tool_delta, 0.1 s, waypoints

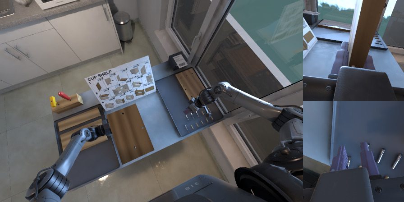R 242 860 229, -33 93 -13, 66 33 68, 26. L -172 806 148, 92 -3 39, 39 0 -92, 20. Base. Camera 964, 0 94 33, 100 0 0

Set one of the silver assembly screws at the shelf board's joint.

R477525503490484515500 L500500500500499499480 B500500500
